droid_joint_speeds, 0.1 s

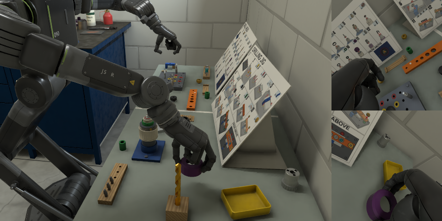R joints 96 55 -122 81 64 -34 54, 578 -398 879, 0 -1 -100, 99 -14 0, 52, tips 15 12 124, 24 79 125, 6 79 125, -10 42 56, -22 41 51. L joints 77 71 -82 127 51 -68 62, 432 272 971, 0 -1 -100, -100 0 0, 33, tips 15 -14 108, 16 -80 109, 6 -44 74, -10 -41 66, -22 -40 60. Torso joints 326. Base. Camera 589 -980 1334, -12 88 -46, 99 13 -1

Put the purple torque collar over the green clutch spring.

[0.19, 0.33, 0.14, 0.36, 1.25, 0.04, -2.23, 0.62, 0.000, 0.000, 0.000, 0.000, 0.000, 0.000, 0.000, 0.000, 0.000, 0.004, 0.017, -0.007, 0.000, 0.000, 0.000, -0.01, -0.01, -0.01, -0.02, -0.01, 0.02, 0.00, 0.66, 0.000, 0.000, 0.000, 0.000, 0.000, 0.000, 0.000, 0.000, 0.000, 0.000, 0.000, 0.000, 0.000, 0.000, 0.000, 0.005, 0.000, 0.000, 0.00]
